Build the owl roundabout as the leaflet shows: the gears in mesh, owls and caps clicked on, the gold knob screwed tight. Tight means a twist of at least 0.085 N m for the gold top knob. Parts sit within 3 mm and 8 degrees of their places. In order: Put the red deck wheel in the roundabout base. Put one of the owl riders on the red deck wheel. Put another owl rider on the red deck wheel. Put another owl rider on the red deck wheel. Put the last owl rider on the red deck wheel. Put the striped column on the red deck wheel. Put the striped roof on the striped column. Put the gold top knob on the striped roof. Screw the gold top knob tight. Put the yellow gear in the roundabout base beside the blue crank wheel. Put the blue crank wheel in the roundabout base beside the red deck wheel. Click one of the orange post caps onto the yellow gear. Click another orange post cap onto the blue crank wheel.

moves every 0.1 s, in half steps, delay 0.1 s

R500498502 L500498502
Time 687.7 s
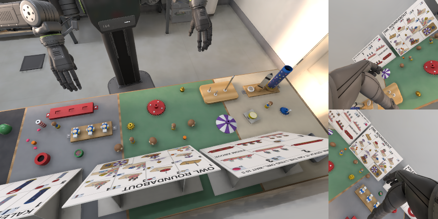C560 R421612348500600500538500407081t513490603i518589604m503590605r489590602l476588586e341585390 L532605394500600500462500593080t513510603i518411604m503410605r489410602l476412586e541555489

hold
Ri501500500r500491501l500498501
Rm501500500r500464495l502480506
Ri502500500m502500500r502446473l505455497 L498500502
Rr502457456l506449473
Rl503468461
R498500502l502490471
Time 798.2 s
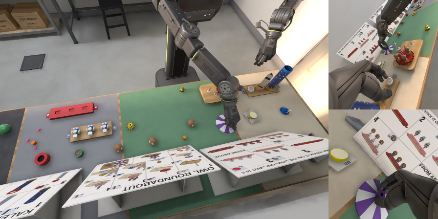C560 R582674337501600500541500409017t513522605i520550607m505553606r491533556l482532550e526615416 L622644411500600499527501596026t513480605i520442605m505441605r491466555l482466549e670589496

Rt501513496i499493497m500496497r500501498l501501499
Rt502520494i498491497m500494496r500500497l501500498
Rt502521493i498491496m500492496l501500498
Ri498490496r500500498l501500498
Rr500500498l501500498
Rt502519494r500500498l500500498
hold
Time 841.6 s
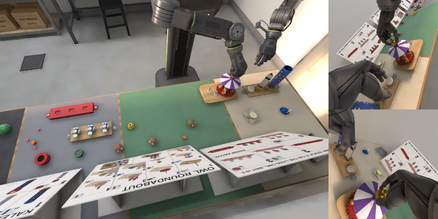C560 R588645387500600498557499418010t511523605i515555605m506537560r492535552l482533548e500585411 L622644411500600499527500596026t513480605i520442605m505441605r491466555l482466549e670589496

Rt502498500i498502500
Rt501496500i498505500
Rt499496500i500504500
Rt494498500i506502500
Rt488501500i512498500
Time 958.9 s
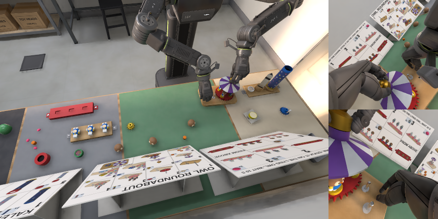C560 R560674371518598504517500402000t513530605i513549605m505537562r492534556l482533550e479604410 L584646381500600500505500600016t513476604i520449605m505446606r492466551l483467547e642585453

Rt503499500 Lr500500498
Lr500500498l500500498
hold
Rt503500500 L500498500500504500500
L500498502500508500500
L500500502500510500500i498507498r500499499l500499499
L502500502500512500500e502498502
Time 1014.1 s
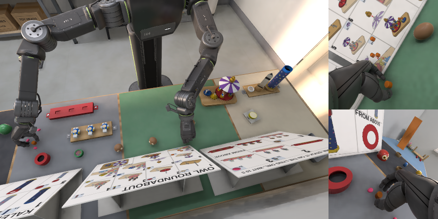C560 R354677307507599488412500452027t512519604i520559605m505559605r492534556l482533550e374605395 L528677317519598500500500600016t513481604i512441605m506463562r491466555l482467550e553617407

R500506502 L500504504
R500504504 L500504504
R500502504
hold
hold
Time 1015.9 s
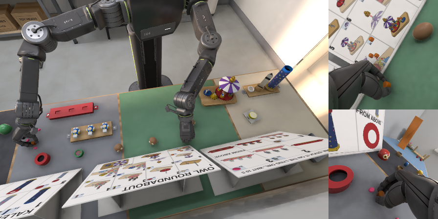C560 R354678306507599487412500452011t513525605i520548606m505551605r492534556l482533550e375606394 L527678316519598500500500600006t513475605i513449606m506463563r491466555l482467550e552618407

Rt501516496i499497498m499494498r500500498l500500498 Lt502479492i503519491
Rt501514496i499496497l501500498 Li503518492m500500497l501500498
Rt501513496i499494497m500492497r500500497l501500498 Lt502480493m500500497r500500498l501500498
Rt501512496m500491496l501500498 Lr500500498
Rr500500498 Lt503480493m500500497r500500498l500500498
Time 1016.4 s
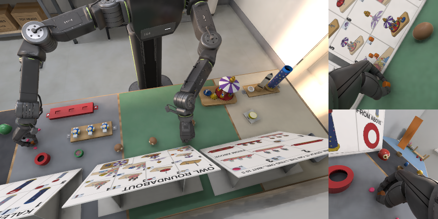C560 R354678306507599487412500452007t513529604i520546604m505551605r492534553l483533548e375606394 L527678316519598500500500600003t512473604i513451605m506463558r492466552l483467547e552618407

Ri499496499r500500498l500500498
Rr500500498l500500498 Lm500500497r500500498l500500498
hold
Rr500500498l500500498
R502496504 Lm500499498r500499498l500499499
R502490504 L500494504
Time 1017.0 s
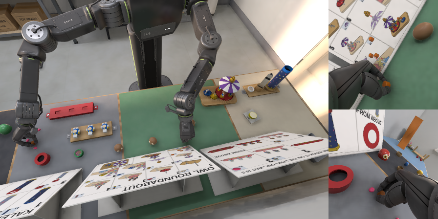C560 R354678306507599487412500452007t513529604i520546605m505550605r492533550l482533545e375606394 L527678316519598500500500600003t512473604i514451605m506463554r492467549l482467544e552618407

R502484504t500513495r500501498l500501499 L500490504
R502472504 L500482506
R506460504 L502476506
R516450504500498500500 L500468506
R528446508500494500500t499512496r499501499l500501499 L500464506
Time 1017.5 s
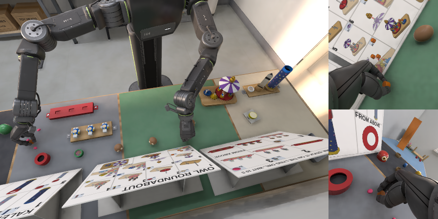C560 R354673307507599487413500452006t513529604i520546605m505550605r492534548l482534543e374605397 L527675317519598500500500600003t512473604i514451605m506462553r492466548l482466544e553617407

R548444509500488500500 L500462508
R568444513500480500500t500514495i499495498m499490495 L504464512
R584446515500476500500t500516494m499489495r500501500 L510466522
R592446517500474500500t501518493i498494498m500488494 L516468532
R598448519500472500500t501518493 L520468540500498500500
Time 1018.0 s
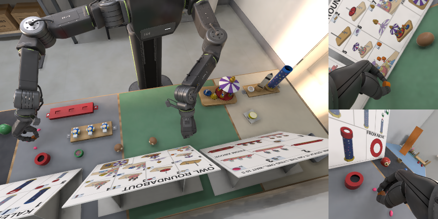C560 R367663309508599488419500442006t512530604i520545604m505550605r491536547l482535542e371605402 L528669319519598500500500600003t513473604i514451605m506462553r492466548l482466544e558613408

R600450521500472500500t501518493m500487494 L523470546
R602456521500472500500 L525472552t504480493r500499499l500499499
R604464521500472500500 L527474556
R610476523500470498500 L527474558502498500500
R616488525500470498500 L527474558
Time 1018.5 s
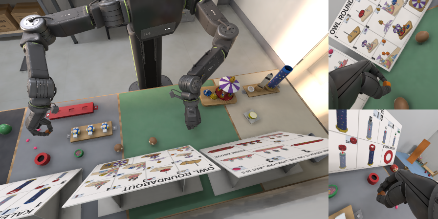C560 R386655312509599490431499428006t512529604i519545605m505550605r492536547l482535542e369605405 L533663328519598500499500600003t515472604i513451605m506462553r492465547l482465543e570610412

R618494525500468498500 L529476558502498500500
R620496525502468498500 L531476558t500481492r499499500
R620494527502468498500 L533476558500498500500
R622494529502470500500 L533476558
R622494531500470500500 L531478558e546480533
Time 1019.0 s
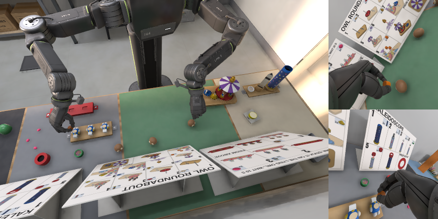C560 R410654317512599492448500415006t512529604i519545605m505550605r492536547l482535542e371604402 L538659339519598500498501600003t515472604i513450605m506462553r491464547l482465543e581608419

R622498533500470500500 L531482556502498500500e542470531
R620500533500468498500e524492460 L529486556e538464532
R620498533500468498500t500518493i500496498m499486493e527484456 L529490554502496502500e536470532
R618496531500468498500 L527494552
R620496533500470498500 L527500552
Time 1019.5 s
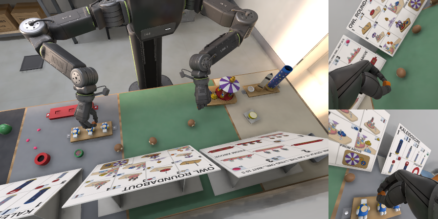C560 R431654322513599494464499407005t512530604i520545604m505550605r492536547l482535542e374603396 L543656348519598500496500600003t515472604i513450605m506462553r491464547l482465543e588603424

R620496533500470500500 L527502550
R618496533500470500500e547478443 L527504550e524502524
R616496533500468500500e551474443 L527504550
R614496531500470498500 L525504550500498500500
R608498531500472500500i499498499m500486492 L525504550e524488534
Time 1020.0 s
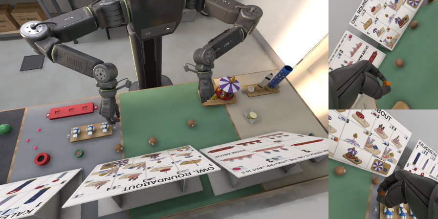C560 R454653328514599497484499401005t512530604i520545604m505550605r492536547l482535542e382600386 L548657358519598501496500600003t515472604i513450605m506462553r491464547l482465543e595602431

R602502531502476500500 L525504548t499481493e522476532
R596506533500478500500 L525504548502498500500e520472532
R590508531500480498500 L525504548502498500500e522484534
R588512531500480498500 L525506548
R588510529500482498500t503518493 L525502548
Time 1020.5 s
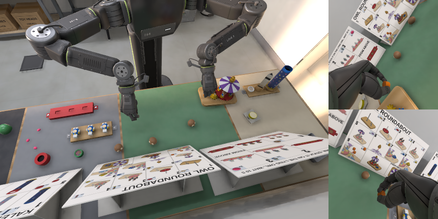C560 R475655334514599500501500400006t510530604i520545604m509551605r492536547l482535542e395596374 L553658368519598501494500600003t512472604i513450605m506462553r491464547l482465543e601599440

R586512531500482500500 L525504548500498500500
R588510533500482500500t504518493m496484492 L525506548
R586510533500480500500 L523506544t503481492
R586510533500480498500 L521508542
R586510531500480498500t504519493i500499500 L516510534
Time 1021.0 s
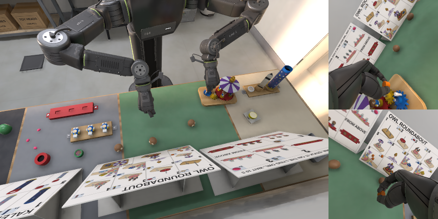C560 R491657340514599502513500401006t511529604i520545604m509551605r492536547l482535542e406595368 L558659376519598501493500600003t511472604i513450605m506462553r491464547l482465543e604600447

R586510531500482498500 L514512526
R586510529500482500500t504516494i499500500m495486492 L512514518
R584510529500482500500t504517494i499499500m495485492 L512514514
R578510527500482500500m497484492 L510514510t504481493
R570506525500484498500t501516494i499496499m500486493 L510512510
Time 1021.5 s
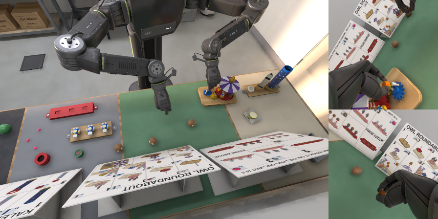C560 R507659345513599504525500403005t516531604i520547605m504550604r492536547l482535542e421596362 L560662380519598501493500600003t512472603i513450605m506462553r491464547l482465543e607602452

R556506521500486498500t498516494i499494498 L508510508
R542504517500490498500t496517493m497486492
R526502510i499495498 L502504504
Rt497517493
hold
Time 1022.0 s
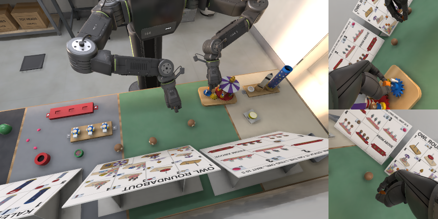C560 R517660349514599505532500405004t516531604i520546605m503549604r492536547l482535542e430597361 L562664381519598501493500600003t514472604i513450605m506462553r491464547l482465543e607603454

Rt496516493m502488494
hold
hold
hold
Rt497517493i499498499m499485492
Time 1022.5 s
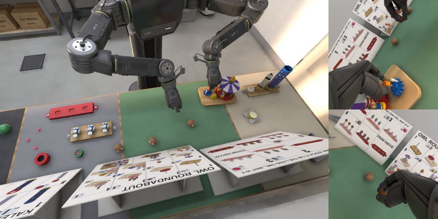C560 R518660349514599505532500405005t514531604i520545605m505550605r492536547l482535542e431597361 L562664381519598501493500600003t514472604i513450605m506462553r491464547l482465543e607603454

R496500500 L496498500
hold
hold
L498500500
R498500502
Rt497516493i500497499
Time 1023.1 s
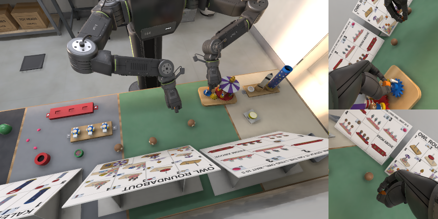C560 R517661348514599505532500405004t513531604i520546605m502550605r492536547l482535542e430597361 L562664381519598501493500600003t514472604i513450605m506462553r491464547l482465543e607603453

hold
hold
hold
L500500504498500498500
L500502504
Rt496516493i499499499m502484491 L500504504
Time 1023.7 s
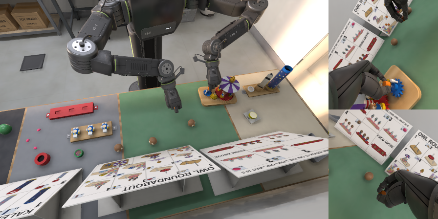C560 R517661348514599505532500405004t513531603i520545604m502550605r492536547l482535542e430598361 L562664381519598501493500600003t514472604i513450605m506462553r491464547l482465543e607603453

L500506502
L500506502
hold
Rt495514494i500499500m505484491 L498504502
L498508502t501481493
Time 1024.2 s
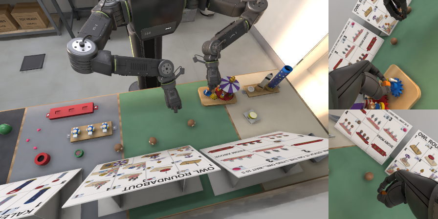C560 R517661348514599505532500405002t513532603i519545604m500550604r492536547l482535542e430598361 L562665381519598500493501600003t514472604i513450605m506462553r491464547l482465543e607604454

L498510502
L498512502
L498512500
L498510500
Rt494515494 L498510502
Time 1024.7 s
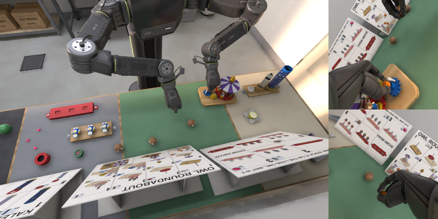C560 R517661348514599505532500405002t512532603i520544604m500550604r492536547l482535542e430598361 L562667381519598501493501600003t513472604i513450605m506462553r491464547l482465543e607605453

L498508502
Ri498495498
L500504502
L500504502
hold
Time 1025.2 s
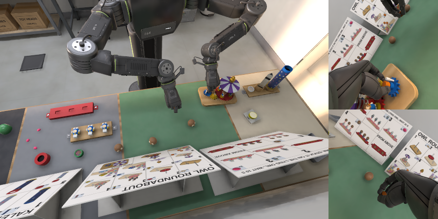C560 R517661348514599505532500405002t510531604i518541603m500550604r492536547l482535542e430598361 L562668381519598500493501600003t513472604i513451605m506462553r491464547l482465543e607606453

hold
Rt498514494i501501500m505487494
Rt499513495i501502501m505488495
Rt499511496m504489495
Rt500510496i501503501m501490495
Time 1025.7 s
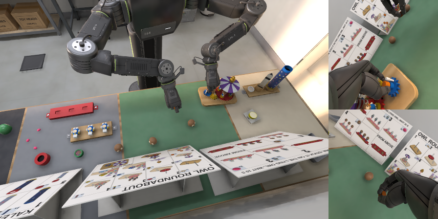C560 R517661348514599505532500405003t508530604i519541602m505552606r492536547l482535542e430598361 L562668381519598500493501600003t513472604i513451605m506462553r491464547l482465543e607606453

Rt502509497m500490495
Ri500503501
Rt503508498m499490496
hold
hold
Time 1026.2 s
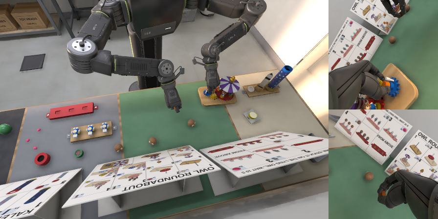C560 R517661348514599505532500405005t509530604i519543603m506552606r492536547l482535542e430598361 L562668381519598500493501600003t512472604i513451605m506462553r491464547l482465543e607606453

L500504502
Rt502505499i501503501m499492497 L500506502
Rl500500501
Rt503505499m499491496 L500508502
Rr500500501
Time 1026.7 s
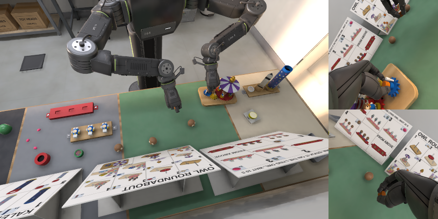C560 R517661349514599505532500405007t511529604i520545604m505552606r492536547l482535543e430598361 L562668381519598500493501600003t512472604i513451605m506462553r491464547l482465543e607606453

Ri499499500 L500508502
L500508502
hold
Lt504481493
Rt499508497i500498499 L500506502
